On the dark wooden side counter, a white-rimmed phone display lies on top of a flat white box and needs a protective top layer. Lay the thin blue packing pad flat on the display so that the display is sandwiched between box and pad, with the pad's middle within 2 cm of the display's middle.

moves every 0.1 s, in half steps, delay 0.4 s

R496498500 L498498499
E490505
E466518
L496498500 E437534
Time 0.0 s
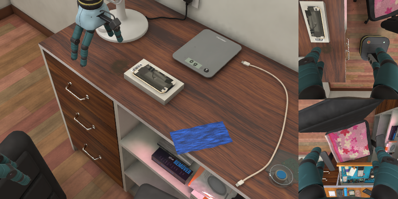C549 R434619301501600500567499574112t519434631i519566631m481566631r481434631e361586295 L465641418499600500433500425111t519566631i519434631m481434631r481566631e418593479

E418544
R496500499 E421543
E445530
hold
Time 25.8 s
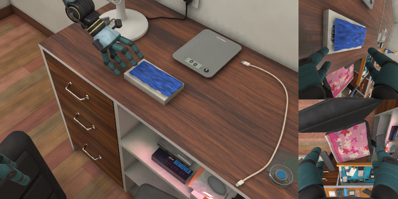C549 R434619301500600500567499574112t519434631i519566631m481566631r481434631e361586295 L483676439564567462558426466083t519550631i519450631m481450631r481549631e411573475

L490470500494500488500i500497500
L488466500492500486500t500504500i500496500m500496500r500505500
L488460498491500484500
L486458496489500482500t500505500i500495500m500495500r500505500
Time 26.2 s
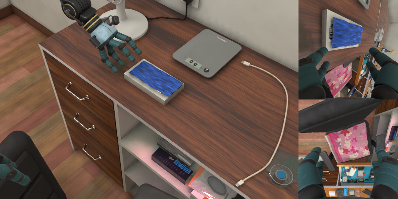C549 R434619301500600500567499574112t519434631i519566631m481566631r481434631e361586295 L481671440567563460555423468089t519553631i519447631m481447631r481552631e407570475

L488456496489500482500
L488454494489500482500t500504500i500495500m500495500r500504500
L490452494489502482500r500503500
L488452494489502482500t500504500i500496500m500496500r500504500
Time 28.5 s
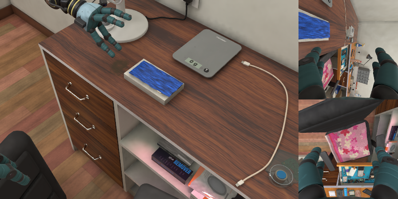C549 R434619301500600500567499574112t519434631i519566631m481566631r481434631e361586295 L478646436582531452527405485111t518566631i519434631m481434631r481566631e392564475

done
